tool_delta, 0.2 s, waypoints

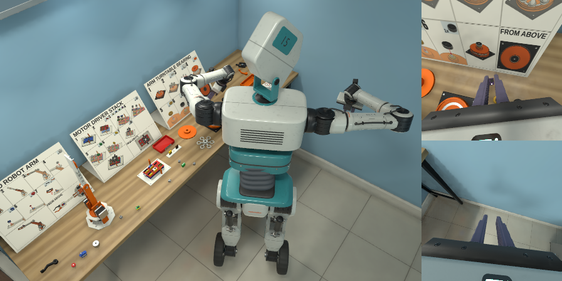R 698 1284 1412, 26 87 43, 85 0 -52, 25. L -72 1353 1639, -46 87 18, 35 0 94, 15. Base. Camera 1403, -3 72 69, 100 4 0

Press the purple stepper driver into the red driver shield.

R500500500 L504500493500500500493 B500500500
